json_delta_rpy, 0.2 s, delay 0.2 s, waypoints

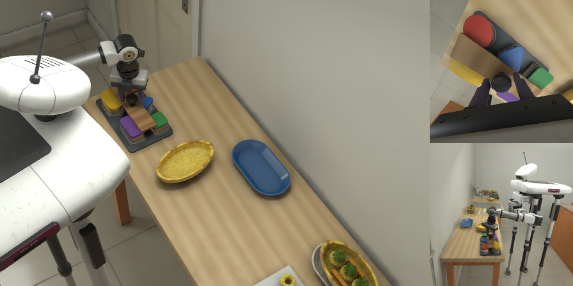R 552 253 96, 0 0 -100, 64 -77 0, 50. Base. Camera -113 -763 1418, 45 42 -79, 73 -69 5

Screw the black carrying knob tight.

{"arm": {"position": {"x": -0.4, "y": 0.2, "z": -0.5}, "rotation": {"roll": 0.0, "pitch": 0.0, "yaw": 51.5}}, "base": {"forward": 0.1, "left": -0.4, "turn_left": 0.0}}
